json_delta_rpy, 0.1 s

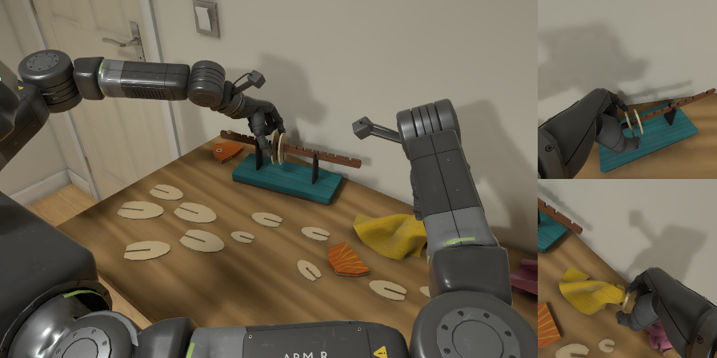R 596 -368 125, -2 -7 -100, 100 0 -2, 22, tips 15 20 124, 15 72 125, 7 43 70, -10 40 62, -22 40 56. L 659 -4 104, 7 -42 -91, -99 -17 0, 35, tips 15 -12 125, 15 -82 125, 6 -43 74, -10 -41 66, -21 -39 59. Base. Camera -17 -486 604, 65 49 -59, 58 -82 -4

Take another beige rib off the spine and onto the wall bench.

{"right": {"position": {"x": -3.6, "y": -15.9, "z": -5.0}, "rotation": {"roll": -1.7, "pitch": -0.1, "yaw": -0.5}, "grip": 0.08}}
